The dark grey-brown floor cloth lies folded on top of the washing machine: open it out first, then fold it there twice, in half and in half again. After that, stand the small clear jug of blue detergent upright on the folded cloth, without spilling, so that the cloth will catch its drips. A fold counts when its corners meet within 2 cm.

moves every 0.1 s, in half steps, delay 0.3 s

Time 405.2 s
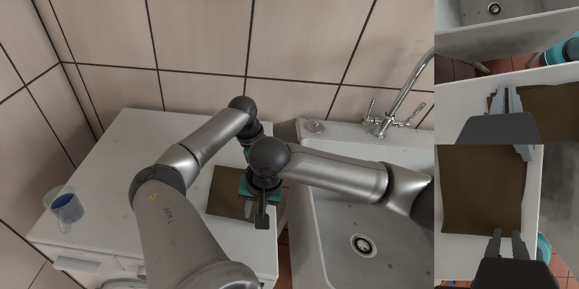C543 R522632322503599512598500479016e586579298 L537634354537593492478500402005e476581303

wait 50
R501508502 L503504501
R501516502 L506508501
R500520500 L504510500
R500518500 L500510500
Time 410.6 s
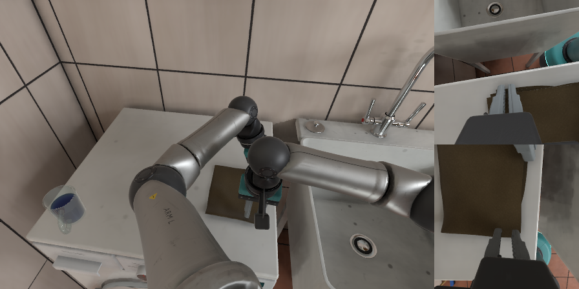C543 R522632323503599512598500479016e586579298 L537634354537593492478500402005e476581303

R498518501 L500510500
R498516501 L500510500
R500510500500500500497 L500506500500502500497
hold
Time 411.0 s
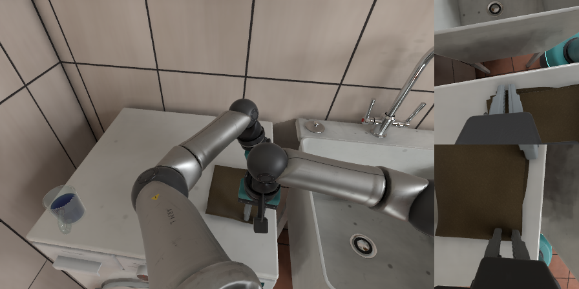C543 R522636323503599512598500479016e586581297 L537636354537593492478500402005e477582303

hold
L499506498500500500507
hold
hold
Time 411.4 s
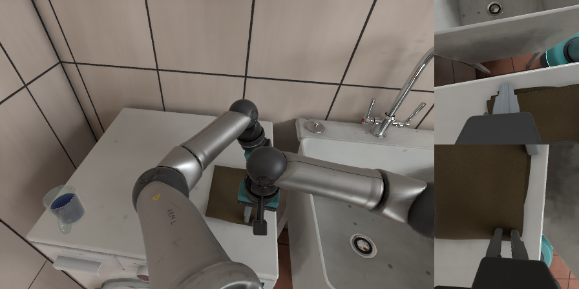C543 R522638323503599512598500479014e586582297 L538636354537593492477500403000e477582303

R500502500500500500503
hold
hold
hold
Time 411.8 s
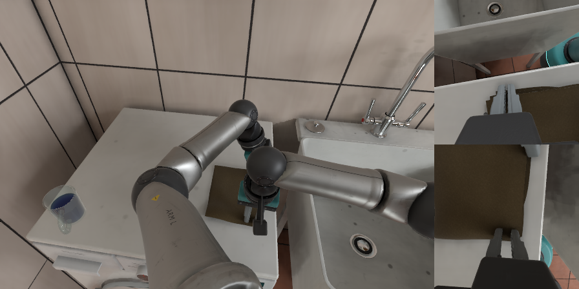C543 R522638323503599512598500479014e586582297 L538636354537592492477501403003e477582303

hold
hold
R501502502
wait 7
R498502501
hold
hold
R500502500500500500497
R500502500500500500492
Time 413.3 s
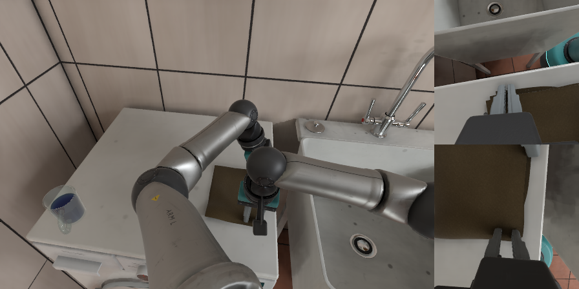C543 R522638323503599512598500479016e586582297 L538636354537592492477501403003e477582303

R501502502500500500497
R501502502500500500508
hold
hold
hold
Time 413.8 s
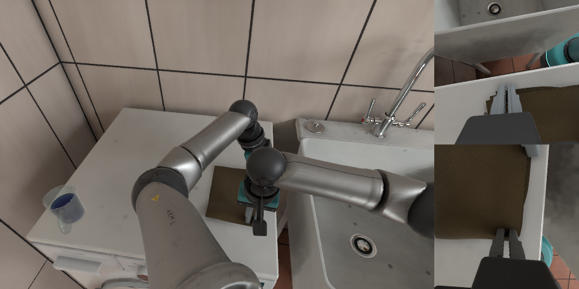C543 R522638323503599512598500479007e586582297 L538636354537592492477501403003e477582303

hold
L500504500
hold
L499502503
hold
L499504506
L498502508
L499502510
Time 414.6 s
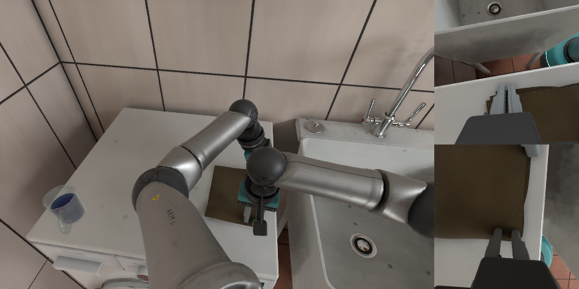C543 R522638323503599512598500479016e586582297 L538636354537593492477500403004e477582303

L499504510
L498504508
L499502506
hold
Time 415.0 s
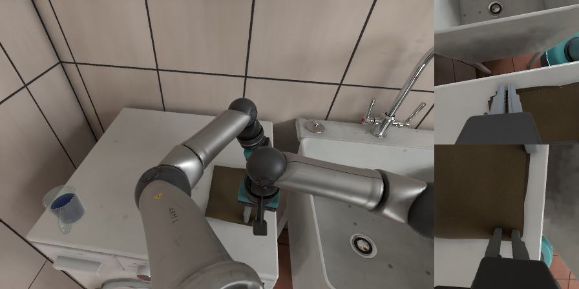C543 R522638323503599512598500479016e586582297 L537636356537592492477500403003e478582303

L499504503
hold
hold
hold
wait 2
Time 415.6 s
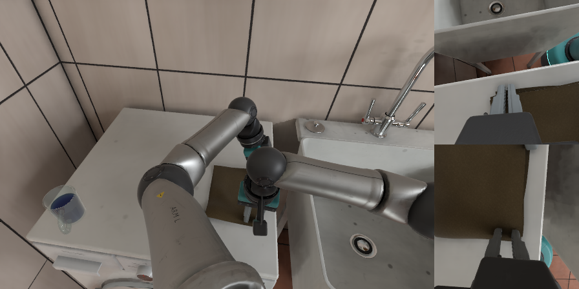C543 R522638323503599512598500479016e586582297 L537636357537592492477500403004e479582304

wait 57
L499502503
L499502506
L500502507
L500502507
hold
hold
hold
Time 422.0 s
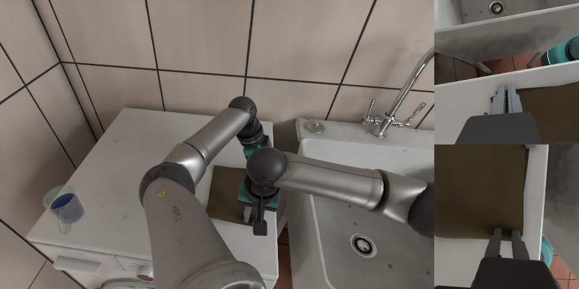C543 R522638323503599512598500479016e586582297 L537636358537592491477500403004e480581304

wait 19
R500500500 L499500503
R500486500 L499488503
R503470501498500501506 L498470501499498503508e490478504
R512450500 L489448502500490507500e484470505
R525436498500500500514e524468516 L478436502502484511515
R542430495e544452522 L464434499500480512500
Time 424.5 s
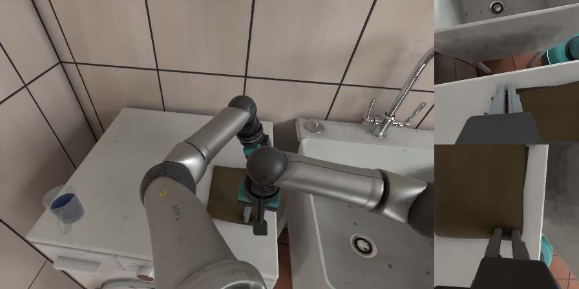C543 R522637323503599512598500479016e586582297 L537635358537593492477500403004e480581305

R559434496500498500513e563442522 L454440494499474513508
R578448496e583440516 L443456491497470511500
R594460495497500499514e595456504 L433468488499466510507
R603466494e597462493 L428474486498464508500
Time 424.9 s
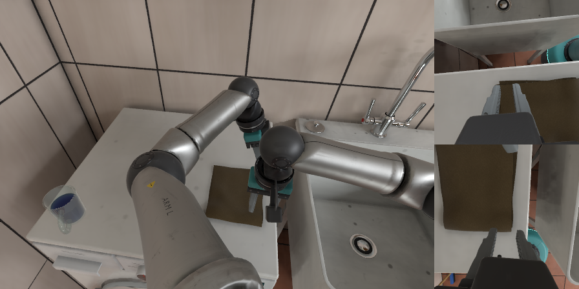C543 R527624322502599512598500479031e592575301 L532623358531595496488500401019e475574305

R603468494497500499514e601460484 L428476486498464508507
R603468494497500499500e596468475 L427478485496464509500
R603468494497500499513e589478468 L424478484496464509507
R598470495497500499500 L425476486498464508500
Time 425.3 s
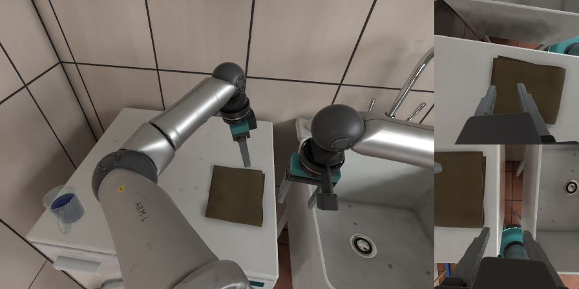C543 R547614321502599511598500479054e612564302 L518614356524597502513499401034e465570300

R588472494497500499505 L427478485499464510507
R567478498 L424478484499464510500
R544488498 L424478484498464508508
R519496500 L424480484498464508500
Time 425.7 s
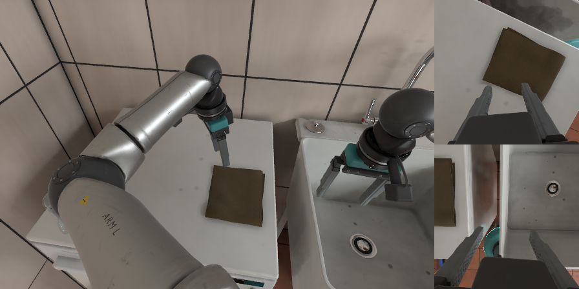C543 R568607320501600510598501479076e632559295 L502610353517598506540499408048e456566293

L424480481497464511505
R500500500 L424484481498464508500
L424486481499464506500
L425490479499464503500
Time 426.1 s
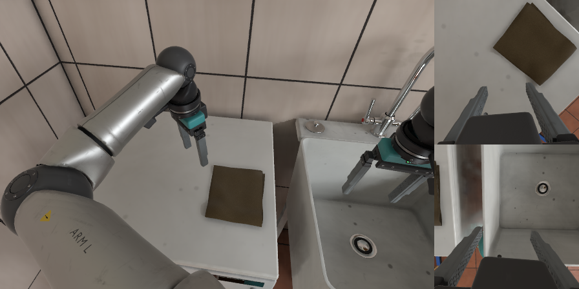C543 R579604320501600509598501479080e640557290 L486605349508599509563502423063e449562286

L426494476501462502504
L426498473503462501500
L426500473503464498500
L425500474503464498500
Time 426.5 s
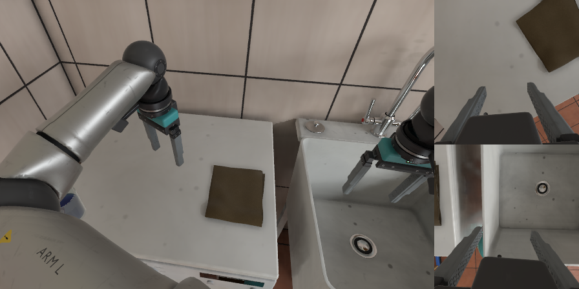C543 R579604320502600509598500479080e640557290 L469602345501600509582504443068e444559278

L426502473502462499503
L426502473502462499500
L425502471503462498500
L425502471503464498500
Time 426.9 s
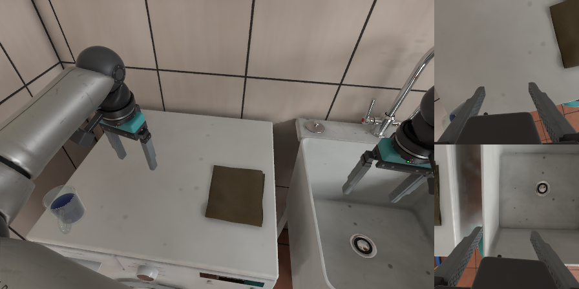C543 R579604320502600509598500479080e640557290 L453602339500599511595504468072e439554267

L425502471502464499503
L425502474502462499500
L426502473502462499500
L426502473502464499500
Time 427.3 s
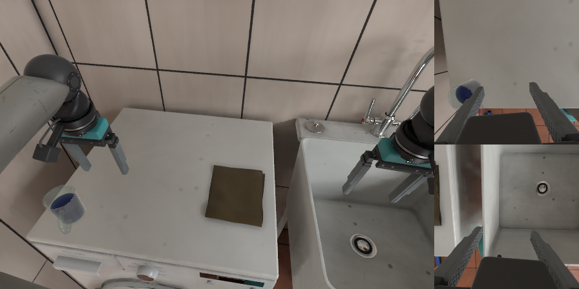C543 R579604320502600509598500479080e640557290 L437602333498599513600503496075e436549258

L429504474503464501500
L440516479503470501500
L453526485503478501500
L471538495502488499500
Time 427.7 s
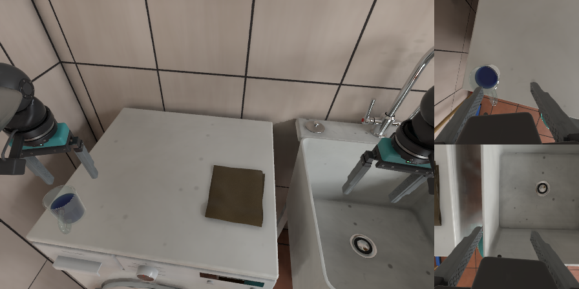C543 R579604320502600509598500479080e640557290 L421603328496599513597501524078e436546253

L488540503
L498528504
hold
hold
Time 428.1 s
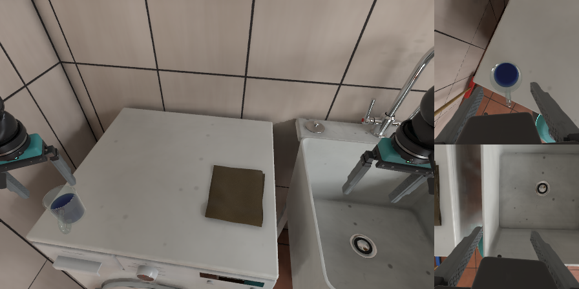C543 R579604320502600509598500479080e640557290 L410608324494599514591500540078e435546252

hold
hold
hold
hold
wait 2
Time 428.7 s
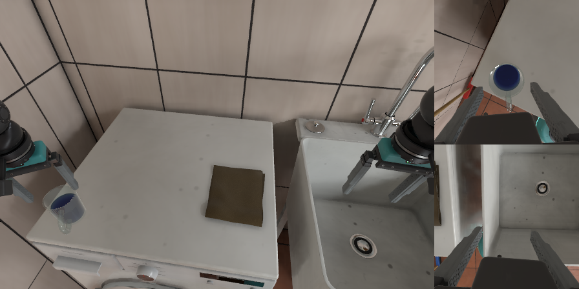C543 R579604320502600509598500479080e640557290 L410612325494599514592500540078e435546253

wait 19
L499522503
L498542504
L497550507
L497550507
L497548507
L496546505
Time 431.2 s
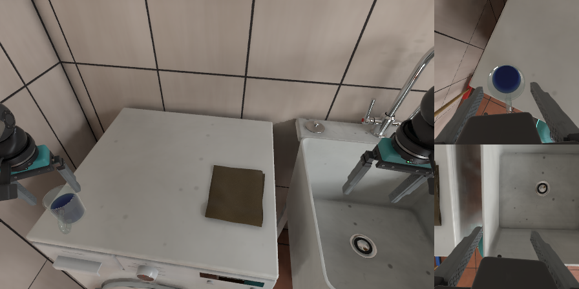C543 R579604320502600509598500479080e640557290 L410616325494599514592500540078e436547254

L496542505
L498536504
L499522503
hold
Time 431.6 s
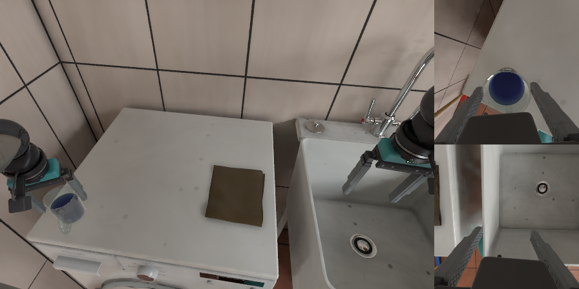C543 R579604320502600509598500479080e640557290 L409627327494599514592499540078e436551257

hold
L500500500498500501493
hold
L500500500500500500493
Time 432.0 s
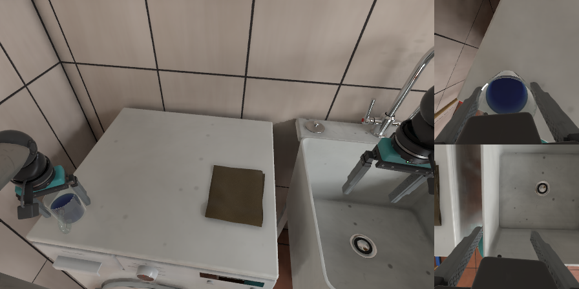C543 R579604320502600509598500479080e640557290 L409632328494599514592499540078e436553259

hold
L500498500500500500493
hold
L500498500500500500504
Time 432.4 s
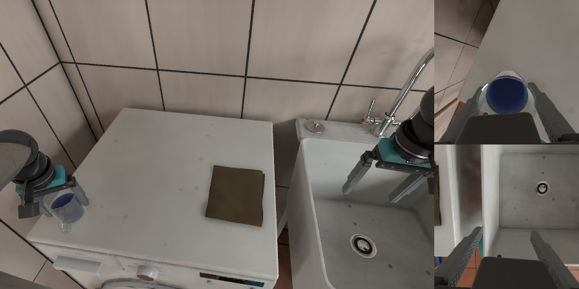C543 R579604320502600509598500479080e640557290 L409632328494599513592500540070e436553259

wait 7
L500496500
hold
hold
hold
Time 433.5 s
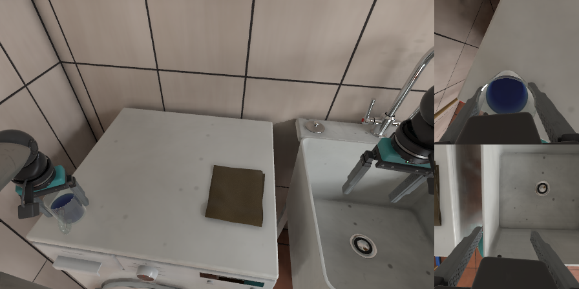C543 R579604320502600509598500479080e640557290 L409632328494599513592500540070e436553259

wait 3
L500478500
L501456502
L508446502
L521448503
L545458507502506499500
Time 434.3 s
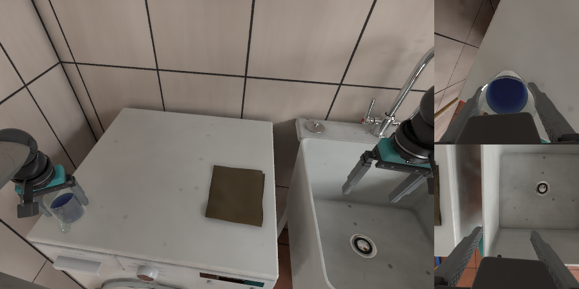C543 R579604320502600509598500479080e640557290 L409630328494599513592500540070e436552259

L571476512500512500500
L589490517500514500500
L597498519499514498500
L601500517499514498500
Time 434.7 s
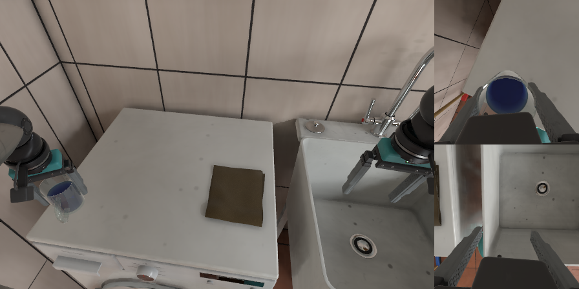C543 R579604320502600509598500479080e640557290 L414620328494599514592500539070e436549256

L602500519501514497500
L601500517502514499500
L602500519500514500500
L601500517499512498500
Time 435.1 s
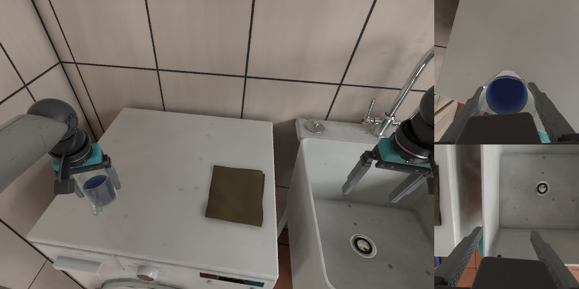C543 R579604320502600509598500479080e640557290 L434618332495599514596501529070e436549256

L599498518499512498500
L601500517500514500500e514528545
L599500518500514500500e519526549
L599498518499514498500e525528555
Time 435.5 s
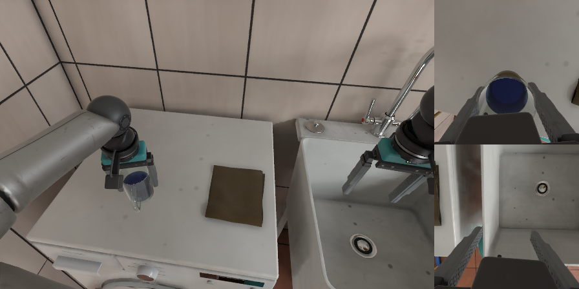C543 R579604320502600509598500479080e640557290 L456619336497599515598500519070e437554262

L601500517499514498500e530526559
L599500518502514499500e535526559
L599498518502514499500
L601500517499514498500
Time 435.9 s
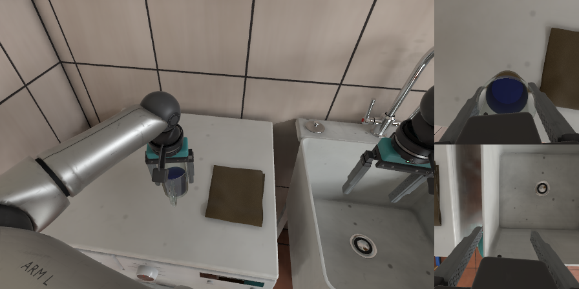C543 R579604320502600509598500479080e640557290 L477618339498599515600500509070e442560273

L596500518499514498500
L588506516500512500500
L569512511500510500500
L539524506
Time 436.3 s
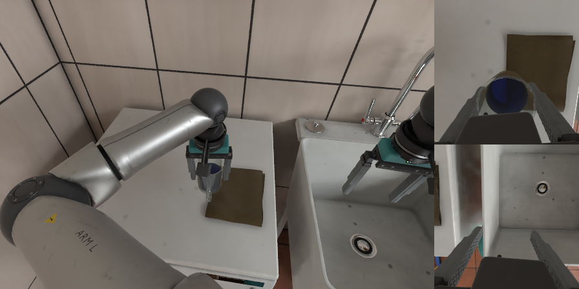C543 R579604320502600509598500479080e640557290 L499619343500599515600500499070e451566287

L515530502502502499500
L502522499
hold
hold
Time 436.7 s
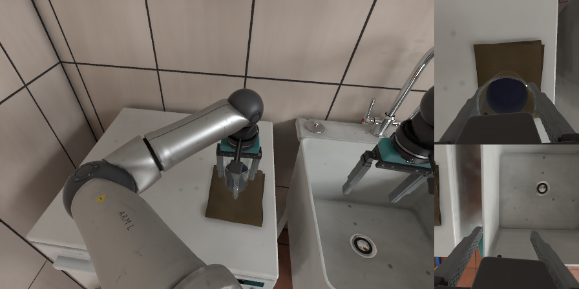C543 R579604320502600509598500479080e640557290 L514621346501599515600500492070e460571295

hold
hold
hold
L500500500
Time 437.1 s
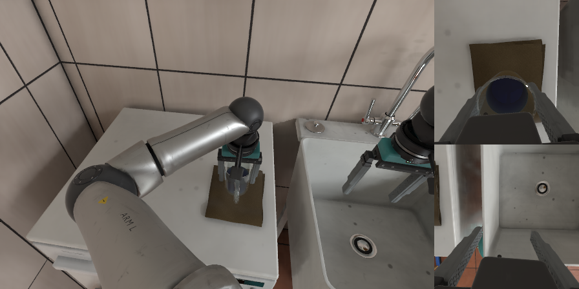C543 R579604320502600509598500479080e640557290 L514624346501599515600500491070e460572295

hold
hold
hold
hold
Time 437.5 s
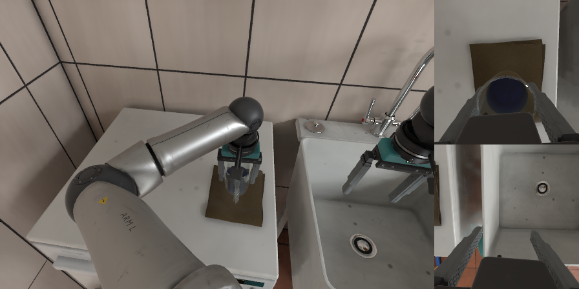C543 R579604320502600509598500479080e640557290 L514624346501599515600500491070e460572295

hold
hold
hold
hold
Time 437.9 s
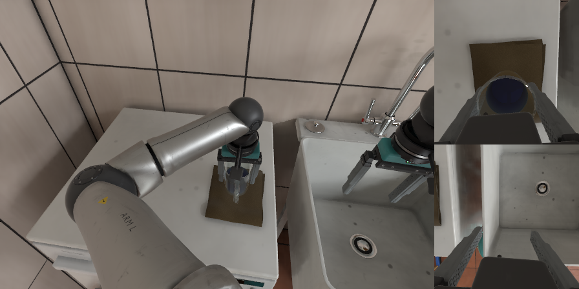C543 R579604320502600509598500479080e640557290 L514625346501599515600500491070e460572295

hold
hold
hold
hold
hold
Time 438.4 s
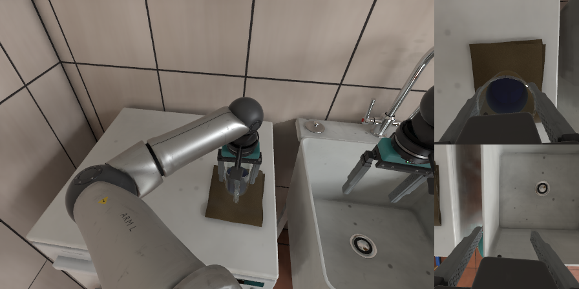C543 R579604320502600509598500479080e640557290 L514625346501599515600500491070e460572295

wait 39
L499508498
L499518498
L500520500
L501514502
L500512500
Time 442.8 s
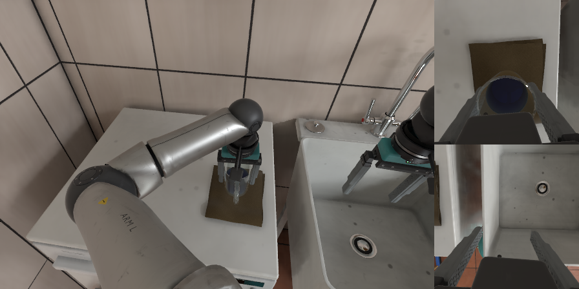C543 R579604320502600509598500479080e640557290 L514626346501599515600500491070e460572295

L499510498
hold
L500500500
hold
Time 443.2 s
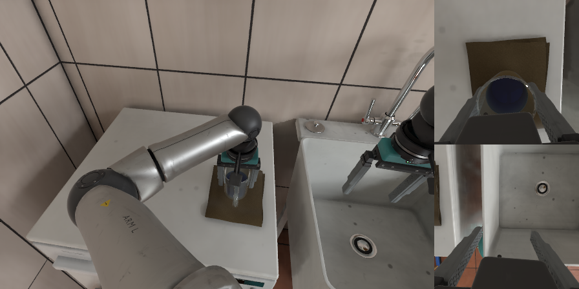C543 R579604320502600509598500479080e640557290 L514630346501599515600500491070e460574294

hold
hold
hold
L502500499
L502502499
L500502500
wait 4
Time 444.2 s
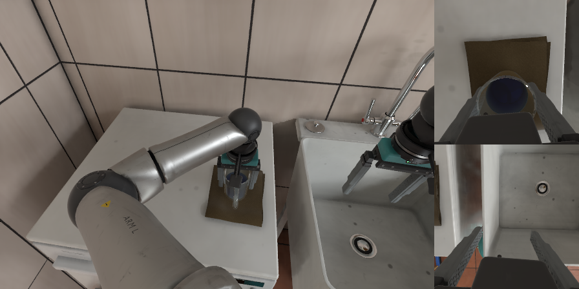C543 R579604320502600509598500479080e640557290 L514630346501599515600500491070e460574294

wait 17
L500502500500500500514
hold
hold
hold
hold
hold
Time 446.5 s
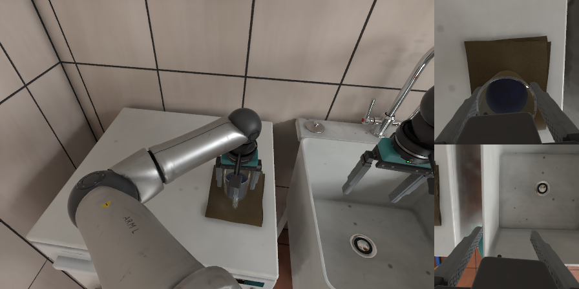C543 R579604320502600509598500479080e640557290 L514631346501599515600500492080e460574294

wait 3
L501476497
L500448493
L499430491
L500424488
L500420488
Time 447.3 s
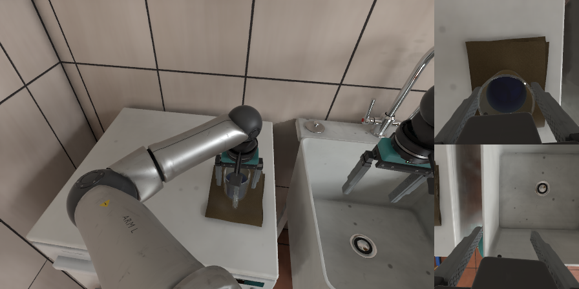C543 R579604320502600509598500479080e640557290 L514627345501599516600500491080e460574294

L495422489e498464508
L472432489
L446448489
L418468490
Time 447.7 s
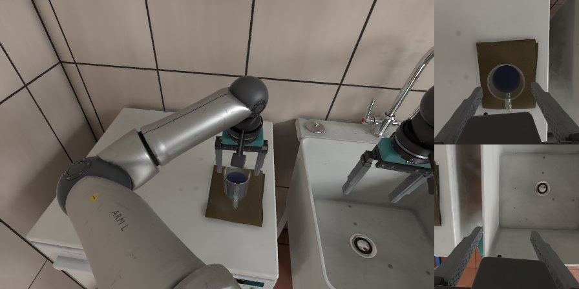C543 R579604320502600509598500479080e640557290 L514610343501599516600500491080e459568295

L400482492
L393490492
L393490492
L393490492
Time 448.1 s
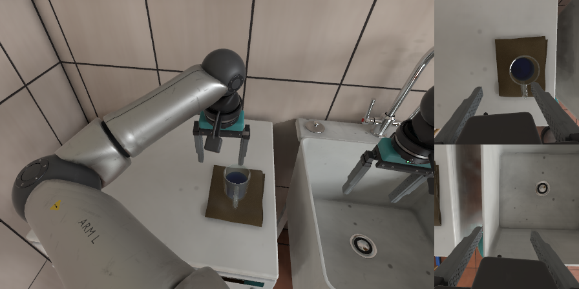C543 R579604320502600509598500479080e640557290 L500601341501599516600500491080e452561290

L393490492
L397492494
L404492494
L429494495
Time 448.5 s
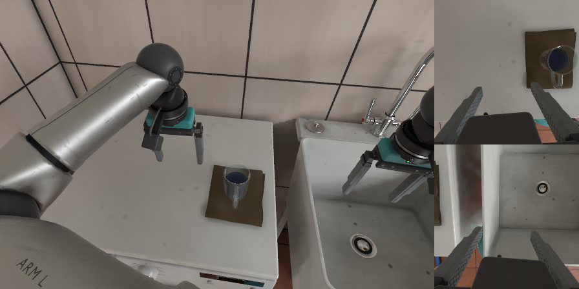C543 R579604320501600509598500479080e640557290 L477598339502599515600500491080e442557275

L457496496
L480498498
hold
hold
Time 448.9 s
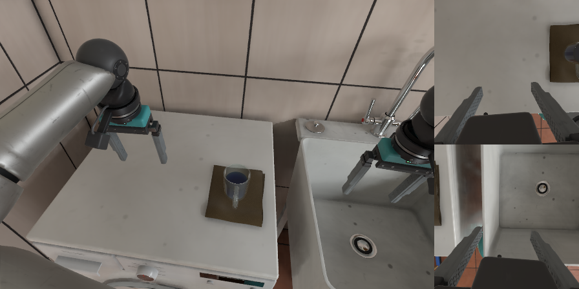C543 R579604320502600509598500479080e640557290 L459597338502599515600499491080e438553266

hold
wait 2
L503500501
hold
L501500502
